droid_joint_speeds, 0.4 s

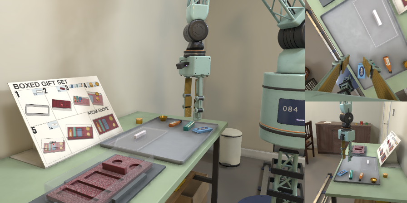R joints 45 40 136 8 3 -17, 412 -381 111, 2 -1 -100, -59 -80 -1, 59. Torso joints 221. Base. Camera 1323 -53 328, -85 -49 -17, -50 87 -1

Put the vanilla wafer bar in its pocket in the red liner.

[0.23, 0.08, 0.30, -0.26, -0.40, -0.16, 0.67, 0.000, 0.000, 0.000, 0.000]
